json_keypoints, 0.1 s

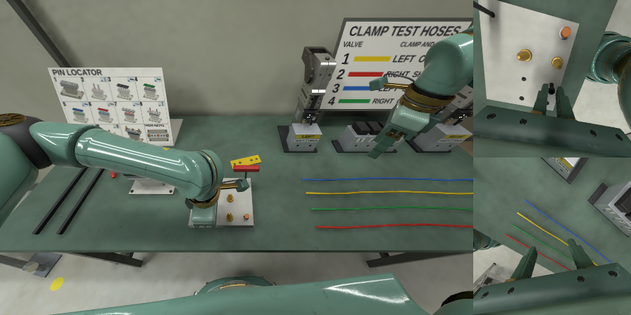R 401 -404 201, 0 -1 -100, 69 -72 0, 61. L 314 47 58, 0 0 -100, -100 10 0, 16. Base. Camera 149 -8 501, 63 -6 -77, -10 -100 0
{"right": {"points": [401.7, -403.3, 320.9, 373.4, -374.9, 200.7, 429.4, -433.3, 201.0]}, "left": {"points": [313.8, 46.6, 177.7, 295.6, 48.5, 57.8, 331.7, 45.0, 57.7]}, "base": [0.0, 0.0, 0.000]}

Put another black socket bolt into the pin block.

{"right": {"points": [401.6, -403.4, 320.9, 373.4, -374.9, 200.8, 429.4, -433.3, 201.0]}, "left": {"points": [314.0, 46.5, 178.3, 304.0, 47.6, 58.3, 324.0, 45.6, 58.4]}, "base": [-0.1, -0.1, 0.000]}
